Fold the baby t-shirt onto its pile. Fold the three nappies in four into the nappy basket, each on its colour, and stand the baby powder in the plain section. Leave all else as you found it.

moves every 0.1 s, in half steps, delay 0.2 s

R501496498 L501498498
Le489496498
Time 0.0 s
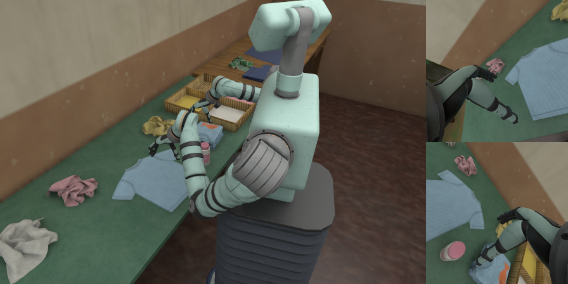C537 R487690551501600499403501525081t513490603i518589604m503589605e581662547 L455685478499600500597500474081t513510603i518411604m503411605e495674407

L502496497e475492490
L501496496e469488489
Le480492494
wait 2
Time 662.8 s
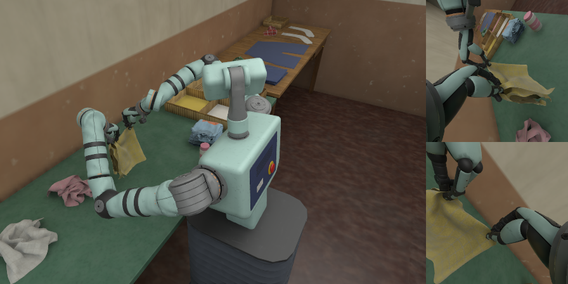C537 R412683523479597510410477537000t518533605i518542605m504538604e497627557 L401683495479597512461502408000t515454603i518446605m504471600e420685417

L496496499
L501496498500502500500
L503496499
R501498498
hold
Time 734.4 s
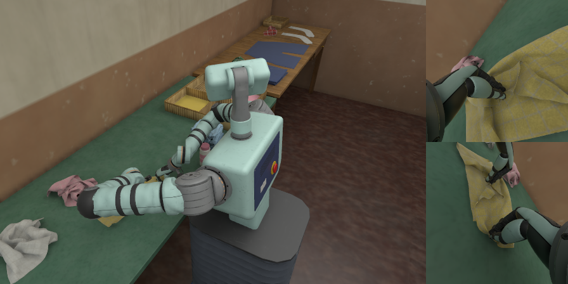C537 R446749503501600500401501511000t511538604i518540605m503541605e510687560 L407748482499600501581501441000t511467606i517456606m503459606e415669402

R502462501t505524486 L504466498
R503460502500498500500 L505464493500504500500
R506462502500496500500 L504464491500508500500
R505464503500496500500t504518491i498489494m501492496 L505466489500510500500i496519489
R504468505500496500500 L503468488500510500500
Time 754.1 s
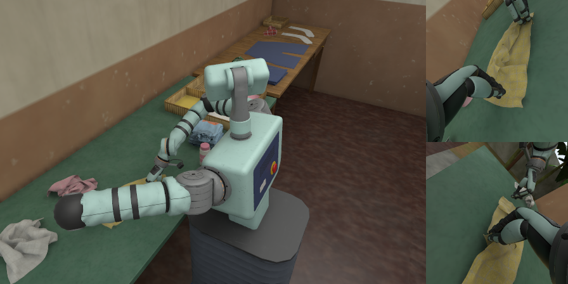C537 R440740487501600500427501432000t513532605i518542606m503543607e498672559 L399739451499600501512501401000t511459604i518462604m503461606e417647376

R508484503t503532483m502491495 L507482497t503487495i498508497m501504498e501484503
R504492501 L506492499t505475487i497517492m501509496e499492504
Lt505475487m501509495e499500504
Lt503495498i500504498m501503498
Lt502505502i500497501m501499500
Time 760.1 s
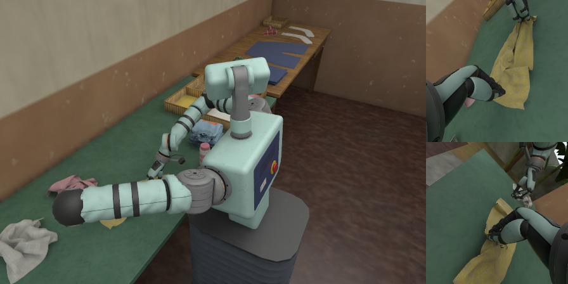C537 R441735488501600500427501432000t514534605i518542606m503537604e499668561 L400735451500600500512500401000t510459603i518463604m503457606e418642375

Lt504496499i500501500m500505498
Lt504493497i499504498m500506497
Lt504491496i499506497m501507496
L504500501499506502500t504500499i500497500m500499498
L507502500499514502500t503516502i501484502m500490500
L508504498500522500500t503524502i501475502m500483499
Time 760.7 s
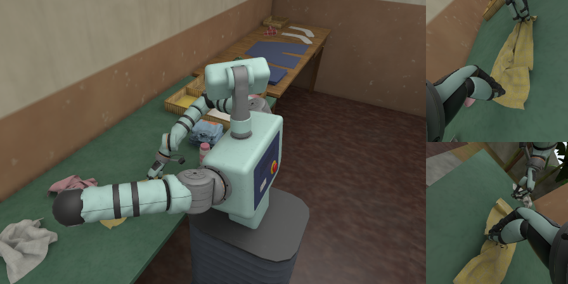C537 R441735488501600500427501432000t514534605i518542606m503537604e499668560 L400735451500600500512500401000t510458603i517462604m503456606e418642375

L511508498503528499500t503523503i501478502m500486500
L511512498503528499500t502519501i500484500m501488499
L508514498502528501500i500494500
L510514500500528500500t500505500
L510514500500528500500m500499500
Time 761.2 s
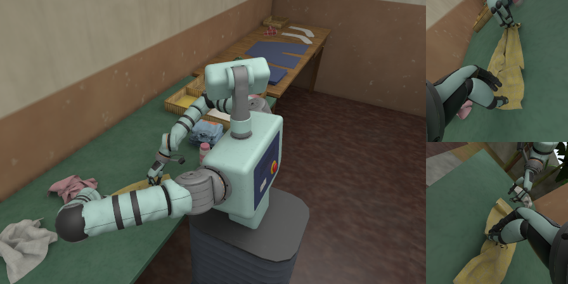C537 R441735488501600500427501432000t514534605i518542606m503537604e499668561 L402738450500600501491501400027t512480605i518440605m503440606e419652371

L508516498499526502500
L507518497499526502500
L506520499500526500500
L507520500500524500500
L506516499500518500500
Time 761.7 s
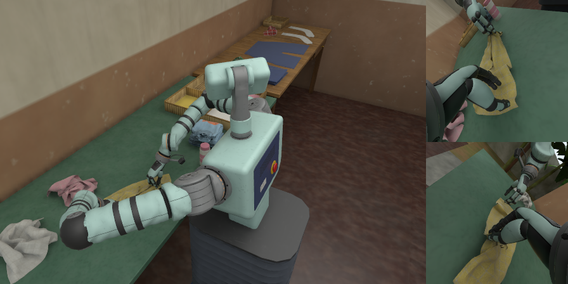C537 R441735488501600500427501432000t514534605i518542606m503537604e499668561 L403743450499600501466500406035t512485605i518437606m503437605e419660372

L504508501500512500500
L504502501
hold
hold
hold
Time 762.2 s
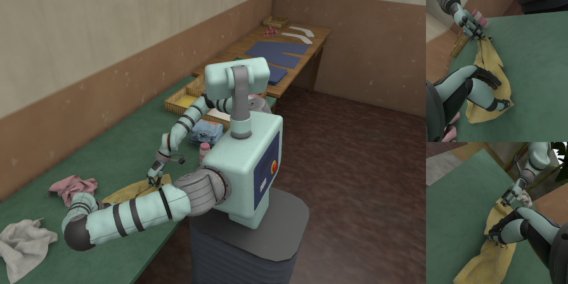C537 R441735488501600500427501432000t514534605i518542606m503537604e499668561 L404747450500600501452501412035t512485605i518437606m503437605e419665374

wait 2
L503500499
L503502499
L503502499
L502502501
L500502500
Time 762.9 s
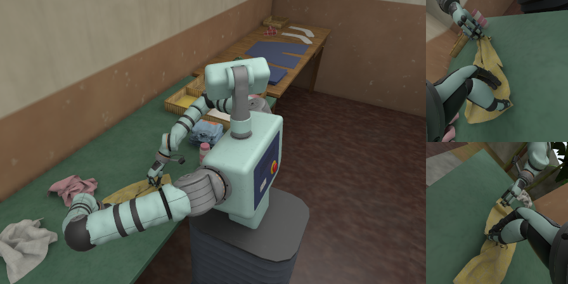C537 R441735488501600500427501432000t514534605i518542606m503537604e499668560 L404748450500600501452501412035t512485605i518437606m503437605e419666374

L501502498
L503502499
L503502499
L503502499
hold
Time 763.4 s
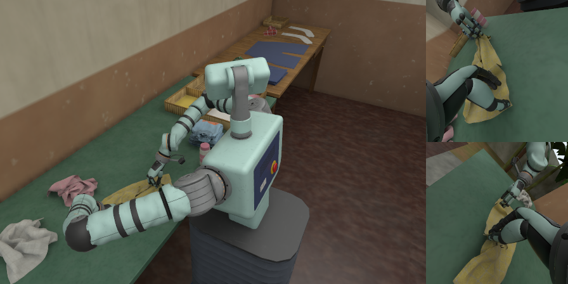C537 R441735488501600500427501432000t514534605i518542606m503537604e499668560 L404749450500600501452501412036t512485605i518437605m503437605e419667375

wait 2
Lt501497500i500501500m500501500
R503496499 Lt500494500i500505500m500505500
hold
L503504499t500494500i500505500m500505500
Lt500494500i500506500m500505500
L503502499t500494500i500506500m500505500
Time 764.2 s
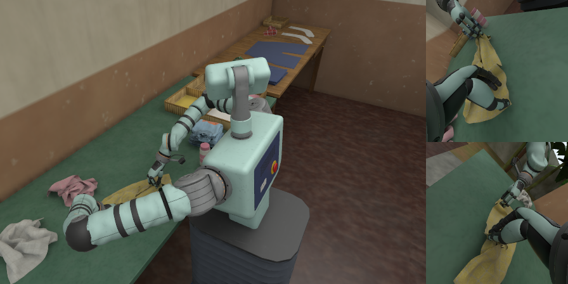C537 R442735488501600500427501432000t514534605i518542606m503537604e499668561 L404749450500600501452501412030t512482605i518440605m503440605e419667375

Lt500494500i500506500m500505500
Lt500494500i500506500m500505500
Lt500494500i500506500m500505500
Lt500493500i500506500m500505500
Lt501493499i500507499m500505500
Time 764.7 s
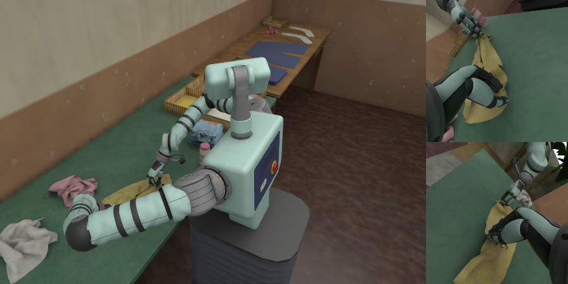C537 R442735488501600500427501432000t514534605i518542606m503537604e499668561 L404749450500600501452501412017t512477605i518447606m503447605e419667375

Lt501492499i500507500m500505500
L503502499t501492499i500506500m500505500
Li500506499m500505500
Lt500494500i500506498m500506500
Lt500498499m500506499
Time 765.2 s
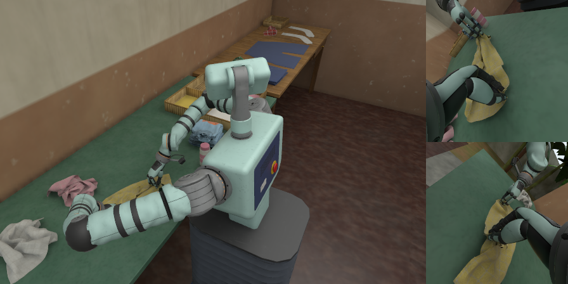C537 R442735488501600500427501432000t514534605i518542606m503537604e499668561 L404749450500600501452501412002t512470605i518456606m503454606e419667375

Lt500496499i499504499
Lt501490497i499505498
Lt501486496i498507497m501504498
Lt501484495i499508497m501504497
hold
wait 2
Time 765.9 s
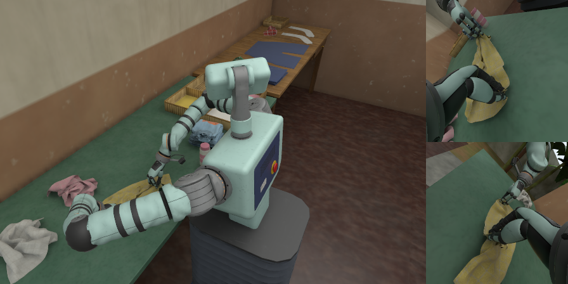C537 R442735488501600500427501432000t514534605i518542606m503537604e499668561 L404749450500600501452501412000t512469605i518457606m503457606e419667375

Li498508497m500505498
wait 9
R502496501 L502490497t502483494i498510496m501506497
R502492501 L504474498t503474489i498516493m501509496
R505486503500498500500 L507456500t504468483i497521489m501509494
R508482506 L509444501t505467483m501509495
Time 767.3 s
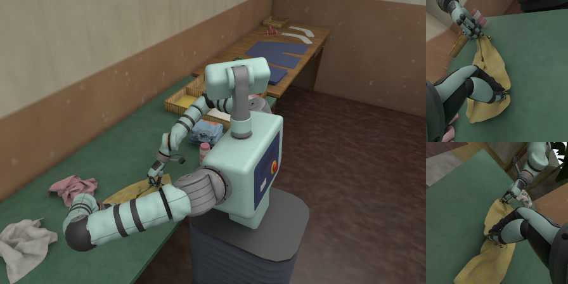C537 R442735488501600500427501432000t514534605i518543606m503537604e499668561 L404747450500600501452501412000t512468605i517458605m503460605e419666374

R508478510500498500500 L509442501500498500500
R507474515 L511442502
R510468521498496499500 L515442503
R511460527 L520442506500498500500t506468484m502509495
R513454531500496500500 L522444507
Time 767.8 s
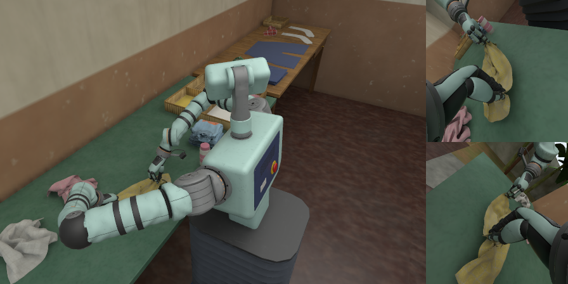C537 R443730491501600500428501431000t514534605i518543606m503537604e501664563 L406733450499600501453500412000t510467605i518461605m502460604e419658371

R516450533500494500500 L523444509500498500500e499466497
R515448535 L522444510e500466500
R514446536500496500500 L519446511499498497500i497519489e501472503
R513444533500494500500 L518446512
R513448531501496498500 L518448512500498500500
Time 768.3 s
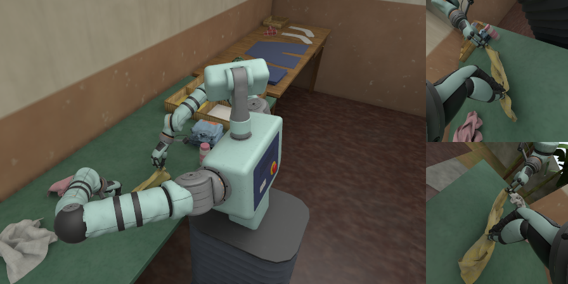C537 R446717500501600500431500428000t514534605i518543606m503537604e508653569 L411718452499600501455500411000t510466605i518460605m503460605e420648368

R510448528501496498500 L517444511500498500500
R509448526500496500500 L515444513500498500500
R509450526500496500500 L513444516500498500500
R507448524500496500500 L513446516500498500500
R509448523501496498500 L516446516
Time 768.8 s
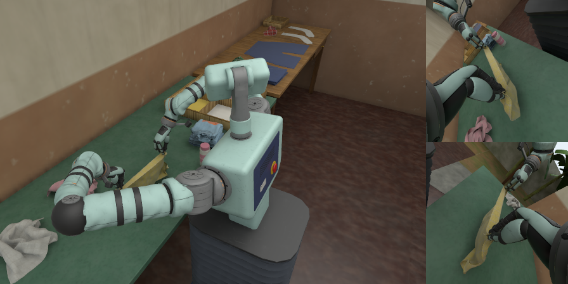C537 R448703508501600500434500425000t514534605i518543606m503537604e516643572 L415704456499600501457500410000t510465605i518460605m503460605e421641368

R508448520501496498500 L517444511501498498500
R508446517500496500500 L516442509e505470506
R507446515500496500500 L514444507500498500500
R508446513 L514446505
R508444510500498500500 L515446503500498500500
